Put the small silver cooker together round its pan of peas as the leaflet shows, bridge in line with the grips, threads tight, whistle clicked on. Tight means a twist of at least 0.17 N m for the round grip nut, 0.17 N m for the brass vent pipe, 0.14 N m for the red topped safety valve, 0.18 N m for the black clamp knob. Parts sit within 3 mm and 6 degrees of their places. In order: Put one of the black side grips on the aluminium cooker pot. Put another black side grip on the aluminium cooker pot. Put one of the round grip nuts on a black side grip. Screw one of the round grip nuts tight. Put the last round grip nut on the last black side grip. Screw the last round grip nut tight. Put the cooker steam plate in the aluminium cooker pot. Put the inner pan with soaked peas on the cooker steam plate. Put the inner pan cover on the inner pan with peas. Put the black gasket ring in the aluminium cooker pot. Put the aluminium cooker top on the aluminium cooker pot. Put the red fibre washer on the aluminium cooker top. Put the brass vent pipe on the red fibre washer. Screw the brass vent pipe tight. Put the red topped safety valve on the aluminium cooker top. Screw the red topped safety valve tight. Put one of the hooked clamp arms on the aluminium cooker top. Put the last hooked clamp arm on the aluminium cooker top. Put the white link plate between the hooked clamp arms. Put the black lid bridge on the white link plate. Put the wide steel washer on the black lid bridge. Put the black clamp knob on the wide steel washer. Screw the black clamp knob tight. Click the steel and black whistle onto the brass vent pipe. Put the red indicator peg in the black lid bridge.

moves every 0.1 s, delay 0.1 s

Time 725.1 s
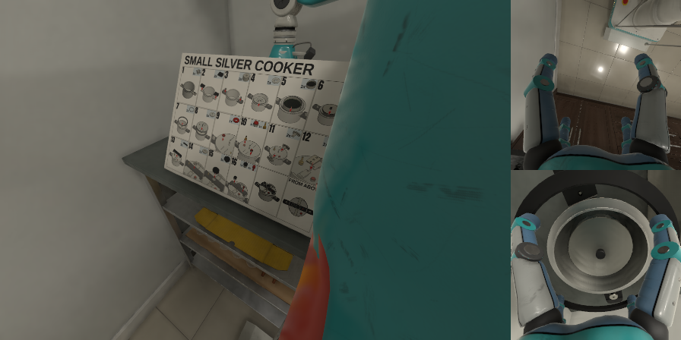C538 R518536394502600499400502504126t500412613i587500614m500586615r413500615e577469354 L413535192500600499586501550126t500573623i573500623m500427623r427500623e405466121 E440538

hold
R499500500
R498502501
R497502501
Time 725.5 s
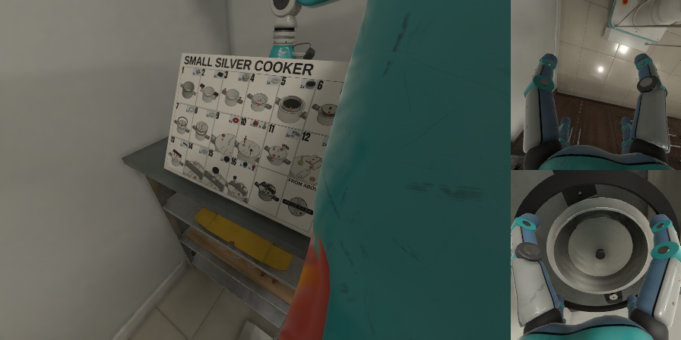C538 R518537394502600499400502504126t500412613i587500614m500586615r413500615e577470354 L413535192500600499586501550126t500573623i573500623m500427623r427500623e405467121 E440538

R497502501
R497502501
R497502501
R498502501
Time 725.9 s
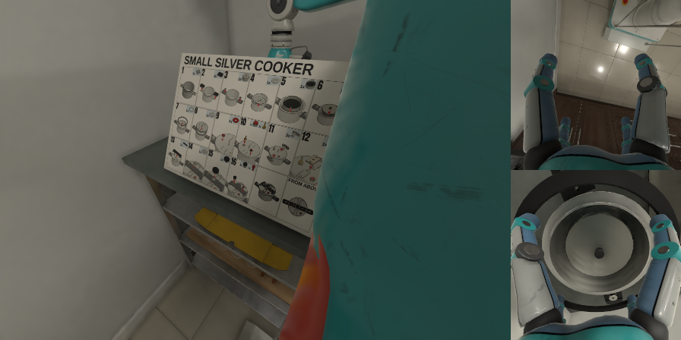C538 R516538395502600499400502504126t500412613i587500614m500586615r413500614e576472355 L413535192500600499586501550126t500573623i573500623m500427623r427500623e405467121 E440538

R498502501
R497503501
R497504501
R498504500
